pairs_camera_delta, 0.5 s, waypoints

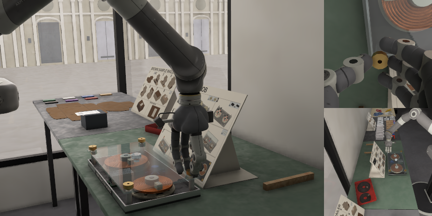R 81 162 1021, 4 98 18, -30 -16 94, 21, tips 0 -20 175, 30 10 175, 0 24 179, -30 11 175. Base. Camera 1292, -4 -98 -19

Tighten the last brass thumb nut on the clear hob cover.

position x=-1 y=-1 z=+3 rotation rx=+2.5 ry=+63.1 rz=+11.8 grip=-14 thumb thumb_x=+0 thumb_y=+17 thumb_z=-6 index index_x=+0 index_y=+0 index_z=+0 middle middle_x=+0 middle_y=-16 middle_z=-5 ring ring_x=+0 ring_y=-1 ring_z=+0 | base forward=+0 left=+0 turn_left=+0.0
